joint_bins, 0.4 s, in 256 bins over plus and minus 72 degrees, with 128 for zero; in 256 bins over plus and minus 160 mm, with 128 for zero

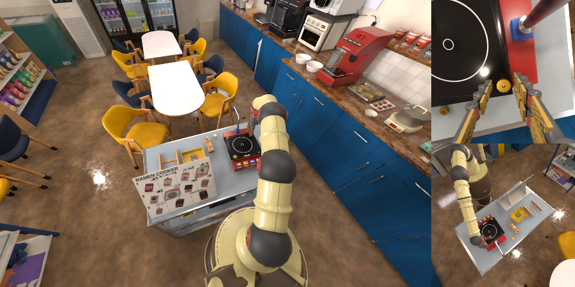R joints 27 55 22 50 0 53 76, 715 -355 100, 0 0 -100, 97 -23 0, 43. Torso joints 381. Base. Head -19 53. Camera 52 162 1015, 57 -19 -80, -33 -95 0

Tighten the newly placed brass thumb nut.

128 128 128 128 128 128 37 83 128 128 128 128 128 128
